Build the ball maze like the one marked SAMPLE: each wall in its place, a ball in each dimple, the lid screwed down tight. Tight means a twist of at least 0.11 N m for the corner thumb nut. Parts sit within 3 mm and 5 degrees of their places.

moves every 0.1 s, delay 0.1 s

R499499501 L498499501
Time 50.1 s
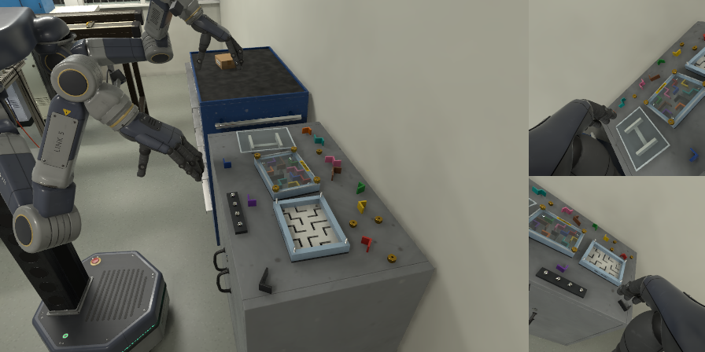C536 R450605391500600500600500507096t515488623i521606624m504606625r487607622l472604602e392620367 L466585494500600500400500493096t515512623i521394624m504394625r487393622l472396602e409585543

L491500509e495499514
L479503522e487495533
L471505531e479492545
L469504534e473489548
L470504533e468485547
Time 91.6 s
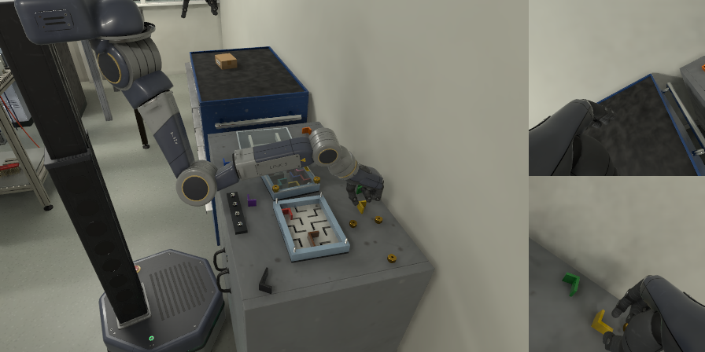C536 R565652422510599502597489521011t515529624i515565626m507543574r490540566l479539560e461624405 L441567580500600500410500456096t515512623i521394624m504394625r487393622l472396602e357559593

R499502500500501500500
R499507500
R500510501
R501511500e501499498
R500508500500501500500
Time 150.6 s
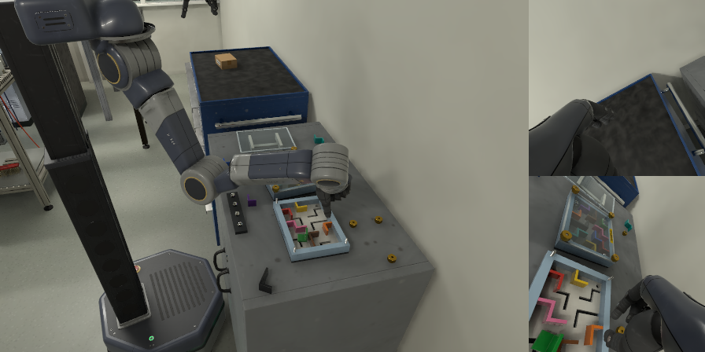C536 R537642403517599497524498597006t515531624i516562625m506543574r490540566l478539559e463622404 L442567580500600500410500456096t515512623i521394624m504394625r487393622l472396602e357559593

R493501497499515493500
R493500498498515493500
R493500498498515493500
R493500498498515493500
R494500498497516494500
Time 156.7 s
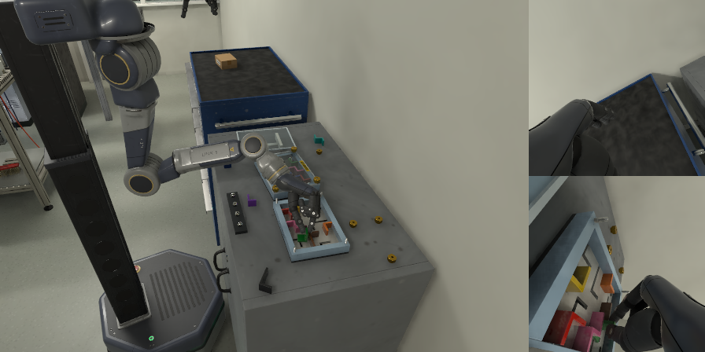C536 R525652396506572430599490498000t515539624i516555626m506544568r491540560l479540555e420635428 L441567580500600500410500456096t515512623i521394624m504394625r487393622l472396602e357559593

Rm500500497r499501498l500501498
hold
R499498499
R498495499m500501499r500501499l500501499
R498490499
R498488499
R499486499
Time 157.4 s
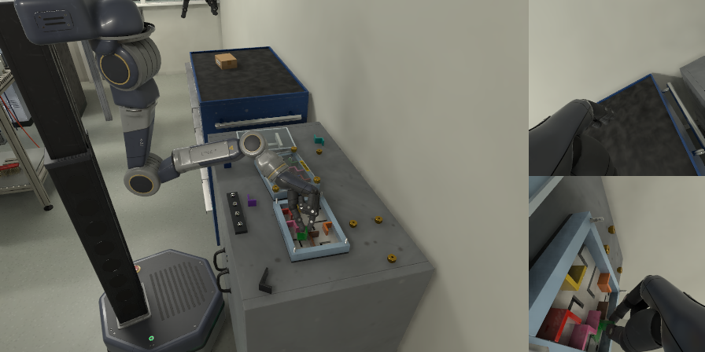C536 R524650396506572430599490498000t515539624i516555626m506545564r490541558l478541552e421635428 L441567580500600500410500456096t515512623i521394624m504394625r487393622l472396602e357559593

R499487499502500500500
R500491497507499501500
R499495494513498501500
R498497493516497501500
R498498494517497501500
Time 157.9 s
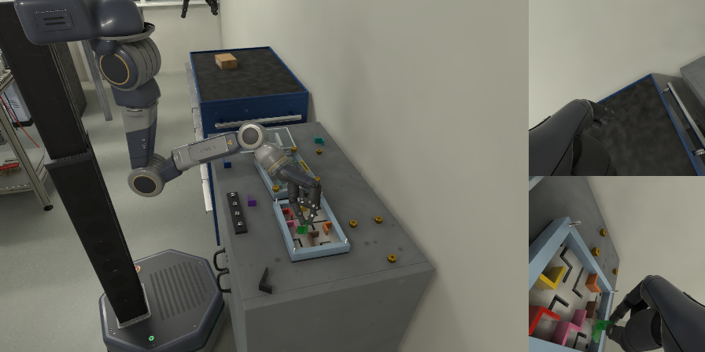C536 R524645396506580441600491499000t515539624i516555626m506545564r490542557l478541552e424635428 L441567580500600500410500456096t515512623i521394624m504394625r487393622l472396602e357559593

R499498494516497501500
R498499494516497502500
R498498494517497502500
R499499494517498501500
R499500494516498501500
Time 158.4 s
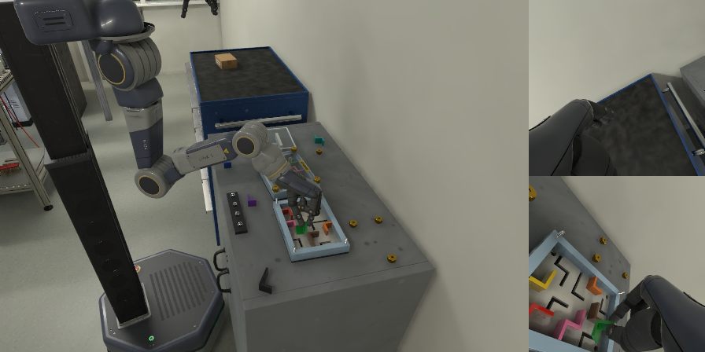C536 R524644394507595469600494502000t515539624i516555626m506545564r490542557l478541552e431635426 L441567580500600500410500456096t515512623i521394624m504394625r487393622l472396602e357559593

R498500494516497502500
R498500493517497502500e513498488
R498501493517497501500
R498501493516497501500
R499500494516497502500
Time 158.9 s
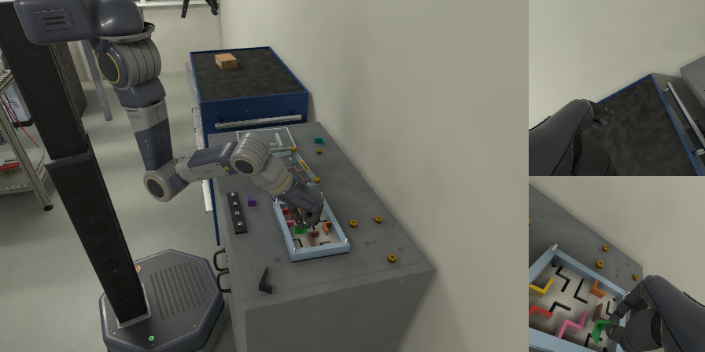C536 R523645392505600497600495505000t515539624i516555626m506545564r490542557l478541552e437634421 L441567580500600500410500456096t515512623i521394624m504394625r487393622l472396602e357559593

R499501494517498502500
R498502494517498501500
R498502494516497501500
R498501493516497501500
R498502493516497501500
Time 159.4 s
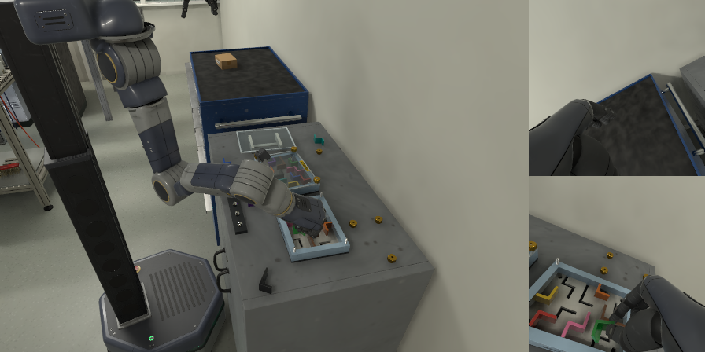C536 R522646390501595531599495510000t515539624i516555626m506545564r490542557l478541552e445632414 L441567580500600500410500456096t515512623i521394624m504394625r487393622l472396602e357559593

R498502494515498502500
R499501496509499501500
hold
hold
R499499500500500500500
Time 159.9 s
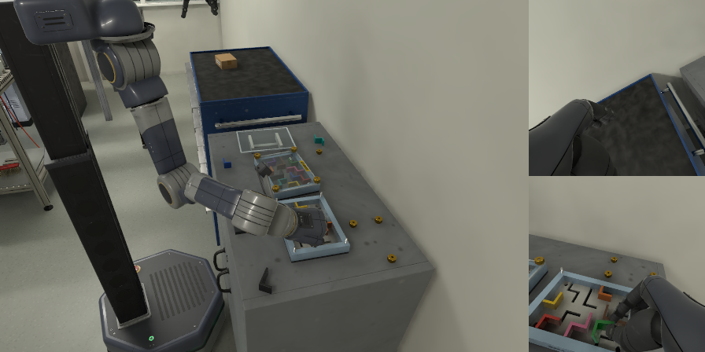C536 R522646389499588547599495511000t515539624i516555626m506545564r490542557l478541552e448630411 L442567580500600500410500456096t515512623i521394624m504394625r487393622l472396602e357559593

hold
hold
R499502501500499499500
R499504502500498499500
R499506502
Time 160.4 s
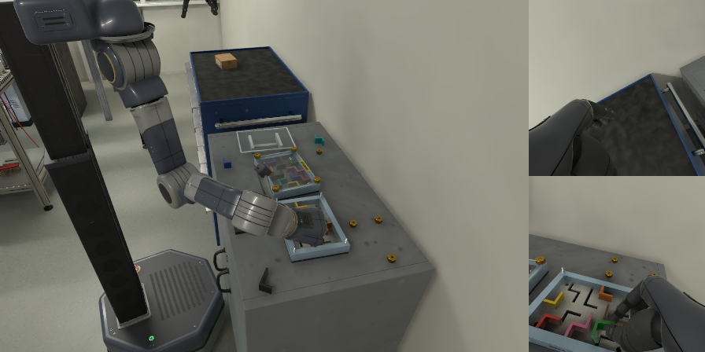C536 R522647389499588547599494513000t515539624i516555626m506545564r490542557l478541552e448631411 L441567580500600500410500456096t515512623i521394624m504394625r487393622l472396602e357559593

R499507500
R498507499500500499500
R498507499
R498506499
hold
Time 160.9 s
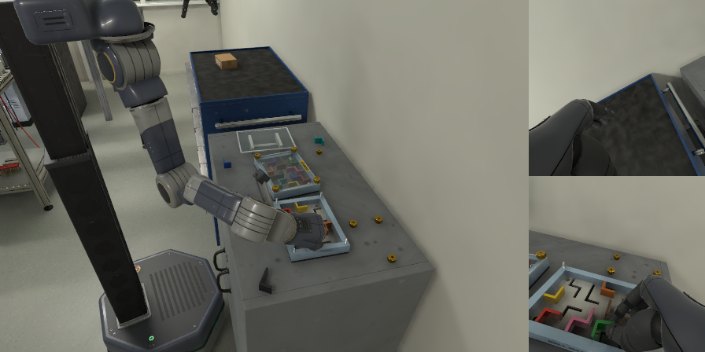C536 R522651389499588547599494513000t515539624i516555626m506545564r490542557l478541552e447631412 L441567580500600500410500456096t515512623i521394624m504394625r487393622l472396602e357559593

R499501499
hold
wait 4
R499499501
hold
hold
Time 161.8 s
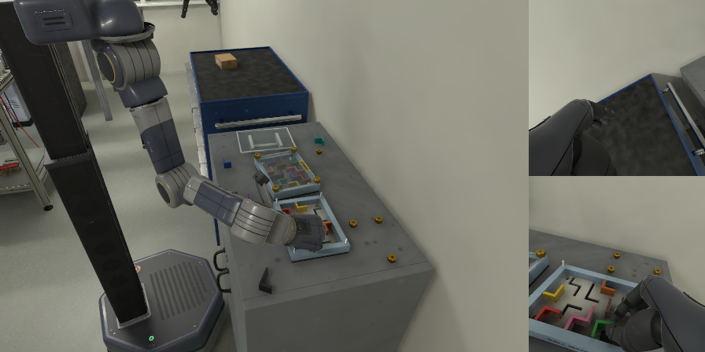C536 R521651390499588547599494513000t515539624i516555626m506545564r490542557l478541552e447631412 L441567580500600500410500456096t515512623i521394624m504394625r487393622l472396602e357559593

hold
R499500499500501501500
R499501498
hold
hold
R499500499
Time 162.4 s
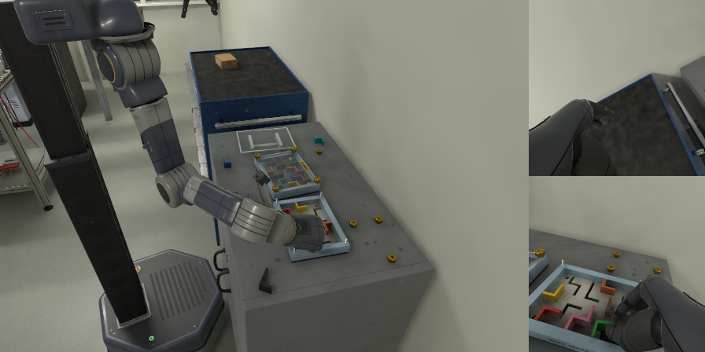C536 R521652389499588547599495512000t515539624i516555626m506545564r490542557l478541552e447631412 L441567580500600500410500456096t515512623i521394624m504394625r487393622l472396602e357559593

R499501500
R499502500
R500503499
hold
R499501500
hold
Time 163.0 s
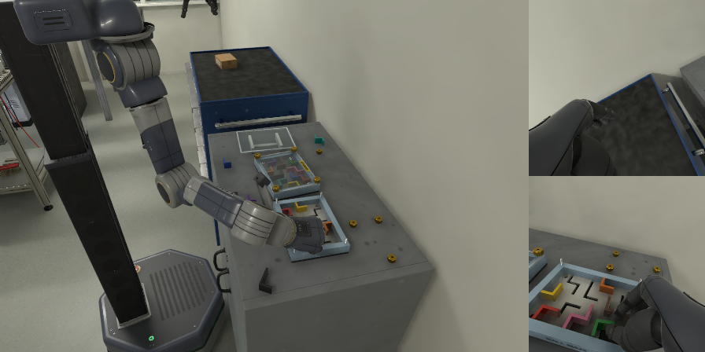C536 R522653389499588547599494512000t515539624i516555626m506545564r490542557l478541552e447631412 L441567580500600500410500456096t515512623i521394624m504394625r487393622l472396602e357559593

hold
R499502500
R499503500
R499503499
R499503499
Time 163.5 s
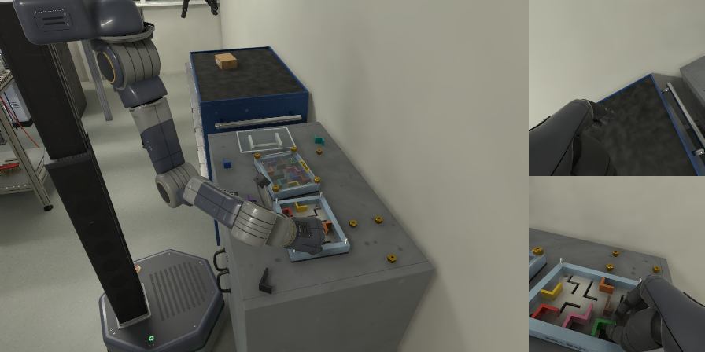C536 R522653389499588547599494512000t515539624i516555626m506545564r490542557l478541552e447631412 L441567580500600500410500456096t515512623i521394624m504394625r487393622l472396602e357559593

hold
R500502500
hold
hold
hold
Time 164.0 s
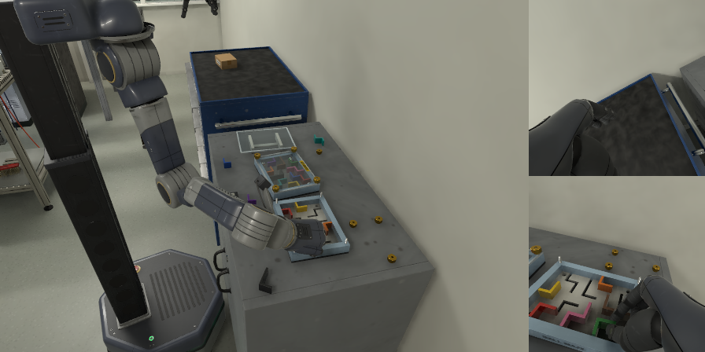C536 R522654388499588547599494512000t515539624i516555626m506545564r490542557l478541552e447631412 L441567580500600500410500456096t515512623i521394624m504394625r487393622l472396602e357559593

R498500500
hold
R498500500
hold
hold
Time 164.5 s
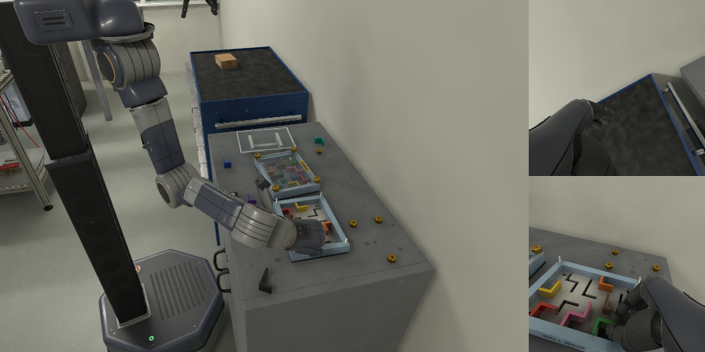C536 R522654388499588547599495512000t515539624i516555626m506545564r490542557l478541552e447631412 L441567580500600500410500456096t515512623i521394624m504394625r487393622l472396602e357559593

hold
R498501499
R498502499
R499502499
hold
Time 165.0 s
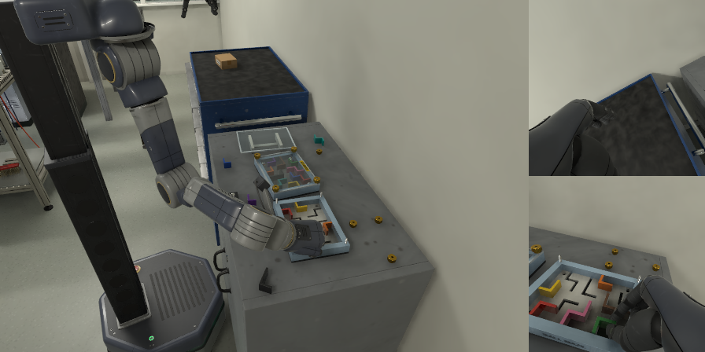C536 R521654388499588547599494512000t515540624i516555626m506545564r490542557l478541552e447631412 L442567580500600500410500456096t515512623i521394624m504394625r487393622l472396602e357559593

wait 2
Rt501503499i501496499
Rt500501500i500499500
Rt500498500i500501500
Rt500497500i499503500
R499500500500501500500t500496500i499504500
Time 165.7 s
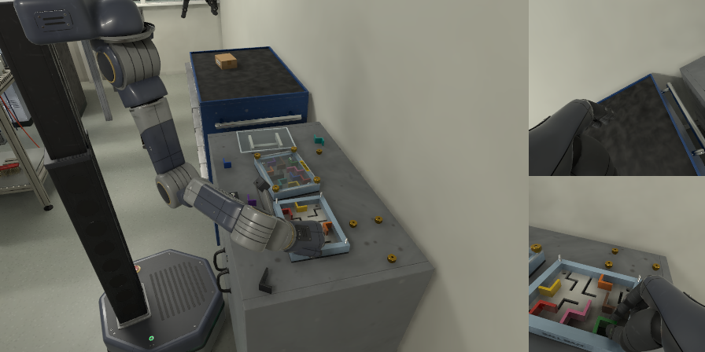C536 R521655388499588547599495512000t515538624i516556626m506545564r490542557l478541552e447631412 L441567580500600500410500456096t515512623i521394624m504394625r487393622l472396602e357559593

Rt500495500i499504500m500500502r500500502l500500502
Rt501494500m500499505r500498503l500498504
Rt500493500i500501499m500500504r500499506l500499503
Rt500492501m500499506l501498504
Rm500499505r500500504
